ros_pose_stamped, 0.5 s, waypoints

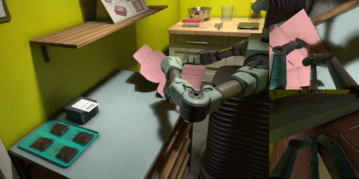R 535 -73 836, -35 90 25, -66 -43 61, 0, tips 0 -5 146, 6 2 146, -4 3 147. L 393 258 813, 3 -21 -98, -7 97 -21, 49, tips 0 -21 116, 31 -20 145, -32 -21 147. Base. Camera 87 1147 1413, 45 -75 -48, -88 -47 -8
right_pose: {position: {x: 0.5347, y: -0.0729, z: 0.8360}, orientation: {x: -0.359, y: 0.494, z: 0.766, w: 0.202}}
right_gripper: {position: 0.0000}
right_thumb: {thumb_x: 0.0000, thumb_y: -0.0054, thumb_z: 0.1458}
right_index: {index_x: 0.0057, index_y: 0.0025, index_z: 0.1462}
right_middle: {middle_x: -0.0038, middle_y: 0.0032, middle_z: 0.1470}
left_pose: {position: {x: 0.3925, y: 0.2582, z: 0.8133}, orientation: {x: -0.036, y: 0.993, z: -0.108, w: 0.010}}
left_gripper: {position: 0.0487}
left_thumb: {thumb_x: 0.0000, thumb_y: -0.0214, thumb_z: 0.1165}
left_index: {index_x: 0.0315, index_y: -0.0196, index_z: 0.1454}
left_middle: {middle_x: -0.0323, middle_y: -0.0211, middle_z: 0.1466}
base: {forward: 0.0000, left: 0.0000, turn_left: 0.000}

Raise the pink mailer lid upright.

right_pose: {position: {x: 0.5345, y: -0.0609, z: 0.8617}, orientation: {x: -0.414, y: 0.469, z: 0.741, w: 0.242}}
right_gripper: {position: 0.0486}
right_thumb: {thumb_x: 0.0000, thumb_y: 0.0242, thumb_z: 0.1229}
right_index: {index_x: -0.0308, index_y: -0.0175, index_z: 0.1089}
right_middle: {middle_x: 0.0325, middle_y: -0.0186, middle_z: 0.1075}
left_pose: {position: {x: 0.3920, y: 0.2583, z: 0.8049}, orientation: {x: -0.037, y: 0.994, z: -0.101, w: 0.005}}
left_gripper: {position: 0.0485}
left_thumb: {thumb_x: 0.0000, thumb_y: -0.0213, thumb_z: 0.1168}
left_index: {index_x: 0.0309, index_y: -0.0190, index_z: 0.1461}
left_middle: {middle_x: -0.0340, middle_y: -0.0192, middle_z: 0.1476}
base: {forward: 0.0002, left: 0.0000, turn_left: 0.000}
